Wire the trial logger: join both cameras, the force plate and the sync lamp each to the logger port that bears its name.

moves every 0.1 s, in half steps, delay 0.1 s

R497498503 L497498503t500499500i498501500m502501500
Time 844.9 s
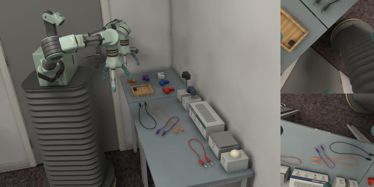C527 R458662603500600500504500600142t500418647i571541647m429541647e396599568 L464685713500600500496500400142t500582647i571459647m429459647e447636780

Lt500498500i495503501m505503501
Lt500479506i481511506m519511506
Lt500472507i481511505m519511505
Lt500472506i481511504m519511504
Lt500468501i481511502m519511502
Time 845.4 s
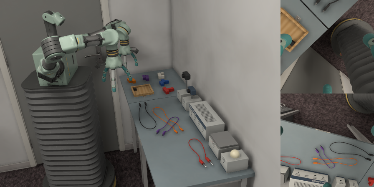C527 R457662603500600500504500600142t500418647i571541647m429541647e396599568 L464685713500600500496500400106t500559653i554469652m446469652e447636780

Lt500465495i481511500m519511500
Lt500465491i481511499m519511499
Lt500467486i482510497m518510497
Lt500470482i486508496m514508496
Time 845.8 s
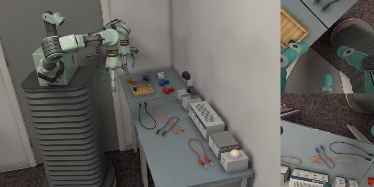C527 R457662603500600500504500600142t500418647i571541647m429541647e396599568 L464685713500600500496500400052t500522649i534480652m466480652e447636780

Lt500473479i490506496m510506496
Lt500477478i494504497m506504497
Lt500482480
Lt500485482i498501499m502501499
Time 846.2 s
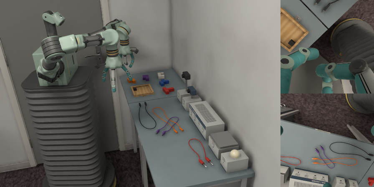C527 R457662603500600500504500600142t500418647i571541647m429541647e396599568 L464685713500600500496500400025t500483622i520489648m480489648e447636780

Lt500492483
Lt500496491
Lt500500496
L497496503t500501496
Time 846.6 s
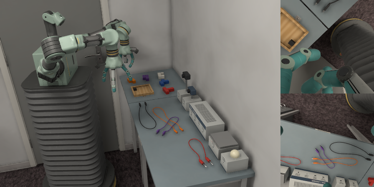C527 R457662603500600500504500600142t500418647i571541647m429541647e396599568 L464685713500600500496500400031t500472604i518489647m482489647e447636780

hold
Lt500500496
L496496501
hold
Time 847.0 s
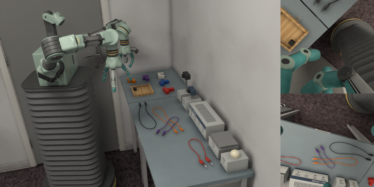C527 R457662603500600500504500600142t500418647i571541647m429541647e396599568 L464684713500600500496500400030t500473599i518489647m482489647e447636780

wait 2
Rt500501499i498499499m502499499 Lt500500501
Rt500509503i489493504m511493504
Rt500528507i481489505m519489505 Lt500500502
Rt500528507i481489505m519489505 Lt500499502
Rt500530504i481489503m519489503 Lt500499502
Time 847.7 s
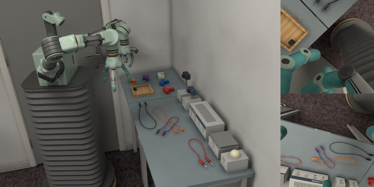C527 R457662603500600500504500600126t500429650i562535650m438535650e396599568 L464684713500600500496500400030t500472600i518489647m482489647e447636780

Rt500534497i481489501m519489501
Rt500535493i481489499m519489499
Rt500534489i481489498m519489498
Rt500531484i483490497m517490497
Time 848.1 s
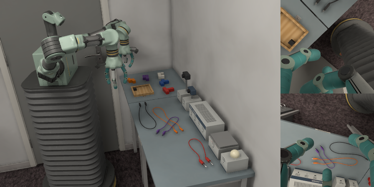C527 R457662603500600500504500600061t500473651i538522652m462522652e396599568 L464684713500600500496500400031t500471602i518489647m482489647e447636780

Rt500529480i487493496m513493496
Rt500525477i491495496m509495496
Rt500520479
Rt500516482
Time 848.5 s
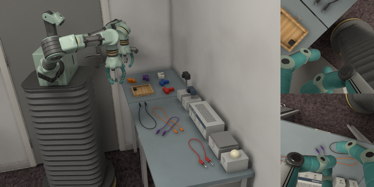C527 R457662603500600500504500600023t500511628i520512648m480512648e396599568 L464684713500600500496500400031t500471602i518489647m482489647e447636780

Rt500511482
Rt500506489
Rt500502494
R497494503t500500496
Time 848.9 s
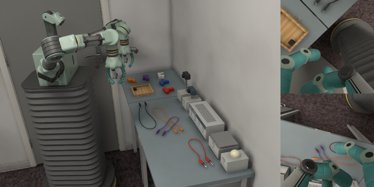C527 R457662603500600500504500600031t500528606i519511647m481511647e396599568 L464684713500600500496500400031t500471602i518489647m482489647e447636780

R494494502t500500496
Rt500500496
Rt500500497
hold
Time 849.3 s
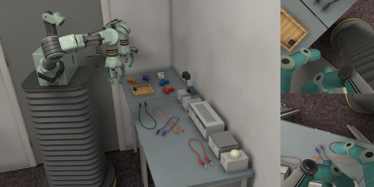C527 R457662603500600500504500600031t500528601i519511647m481511647e396599568 L464684713500600500496500400031t500471602i518489647m482489647e447636780

hold
hold
Rt500500501 B501498501
B506491506
Rt500500502 B514481514
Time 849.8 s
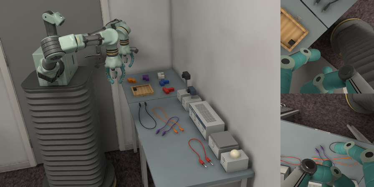C527 R458661603500600500504500600031t500528600i519511647m481511647e397599566 L464684713500600500496500400031t500471602i518489647m482489647e447636779

B522470522
Rt500500502 B529461528
B534454532
B537450535
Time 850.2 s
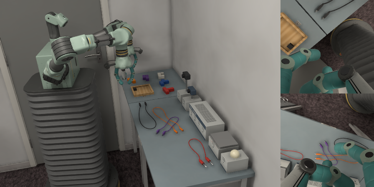C527 R473661597500600500497500600031t500528602i519511647m481511647e411599559 L471684707500600500503500400031t500471602i518489647m482489647e450636773

R496496501 B538449537
B538450536
B535453534
L495498507 B531458530
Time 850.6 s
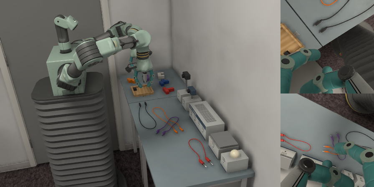C527 R500662586500600500485500599031t500528603i519511647m481511647e447599540 L486684696500600500515500401031t500471602i518489647m482489647e457636759

B525466525
B518475517
B510486510
hold
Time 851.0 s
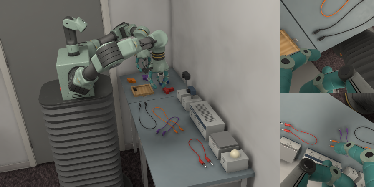C527 R514662583499600500480500598031t500528602i519511647m481511647e462599534 L494685691499600500520501402031t500471602i518489647m482489647e460636754

hold
hold
hold
hold
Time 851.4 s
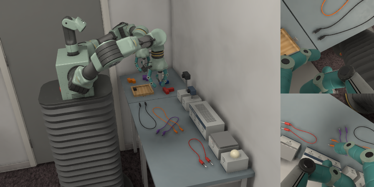C527 R512661585500600500480500598031t500528603i519511647m481511647e462599534 L492684693500600500520500402031t500471602i518489647m482489647e460636753

hold
hold
hold
hold
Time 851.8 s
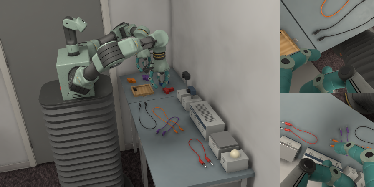C527 R514662584500600500480500598031t500528602i519511647m481511647e463599534 L493685692500600500520500402031t500471602i518489647m482489647e460636753

hold
hold
hold
hold
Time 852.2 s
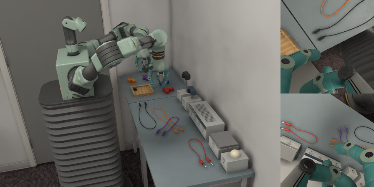C527 R513661584500600500480500598031t500528603i519511647m481511647e463599534 L493684692500600500520500402031t500471602i518489647m482489647e460636753

R497498497
R496496493
R496496480500498497500
R497494469502498496500
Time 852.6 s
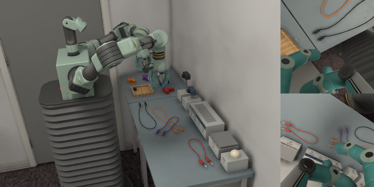C527 R513661583500600500479500598031t500528602i519511647m481511647e462599533 L493684692500600500520500402031t500471602i518489647m482489647e460636753

R497496453500496494500e476506475
R495498441502494493500e468506469
R493500430502492493500e460510463
R489504423505492493500e455518454
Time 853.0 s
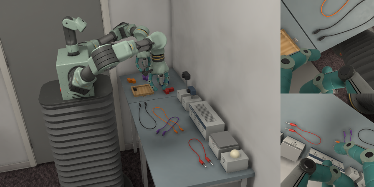C527 R513661573504600502476499597031t500528602i519511647m481511647e456601527 L493684692500600500520500402031t500471602i518489647m482489647e460636753

R485510415505490493500e452526449
R483518412506486492500e449534446
R480526412506484492500e446544443
R477536414508480494500e446554443
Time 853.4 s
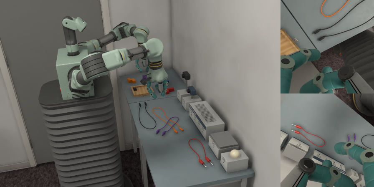C527 R511664558508599506469497595031t500528602i519511647m481511647e446607517 L493684692500600500520500402031t500471602i518489647m482489647e460636753

R474548420509476492500e449566443
R473560431512470492500e453576445
R473572447512466492500e460586450
R477580464513460491500e471594457
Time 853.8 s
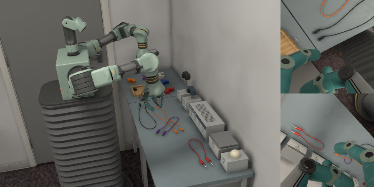C527 R507674545511598515454492588031t500528602i519511647m481511647e437620507 L493684692500600500520500402031t500471602i518489647m482489647e460636753

R481590484515456490500
R490594503514450488500e494604471
R497598524514444486500e510608481
R505598543511440482500e521612487
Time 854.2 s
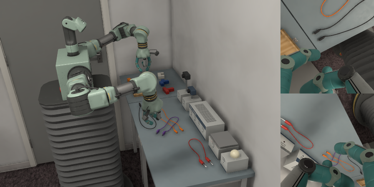C527 R506688544511596525433488574031t500528603i519511647m481511647e434633502 L493684692500600500520500402031t500471602i518489647m482489647e460636753

R516596562509436477500e536612499
R525588579506434474500e549610508 Le502500496
R532582593504430471500e560604518
R537568608500428466500e573596530
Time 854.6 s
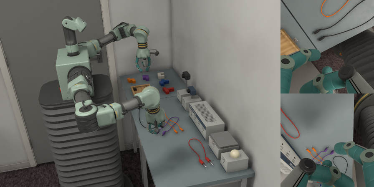C527 R510707557512592536408497538031t500528602i519511647m481511647e441656502 L493684692500600500520500402031t500471602i518489647m482489647e460636753

R540556618499426464500e578578536
R540544624496426461500e586562545
R537532626494426463500e586548548
R531522626492428462500e587534552
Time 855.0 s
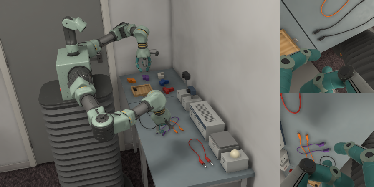C527 R517716577515590541402518494031t500528603i519511647m481511647e454667509 L493684692500600500520500402031t500471602i518489647m482489647e460636753

R527512621490430461500e584522555
R522504615489434462500e578512554
R517498606489438462500e572502554
R514494596489442465500e566492549
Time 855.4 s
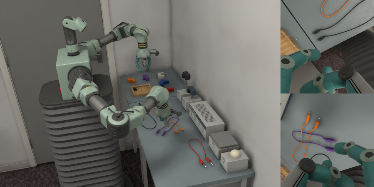C527 R522718597518589542419537455031t500528602i519511647m481511647e468670518 L493684692500600500520500402031t500471602i518489647m482489647e460635753

R510492586488448468500e560490549
R508492574489454472500e552486542
R504490563491460477500e545486540
R502492551490466479500e537486534
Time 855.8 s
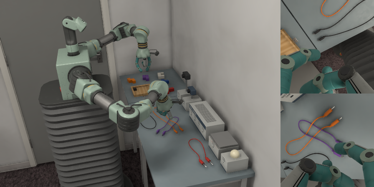C527 R524717609521589541440545434031t500528603i519511647m481511647e475668524 L493684692500600500520500402031t500471602i518489647m482489647e460635753

R500490540493474482500e528488526
R499492527494482487500
R499494517496490493500
R499496508
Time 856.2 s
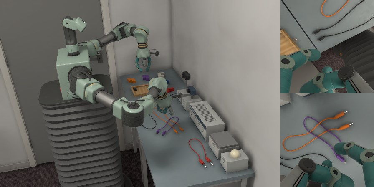C527 R525716616523588541456547424031t500528603i519511647m481511647e481666529 L493684692500600500520500402031t500471602i518489647m482489647e460636753

hold
hold
hold
R483510499
R466524494
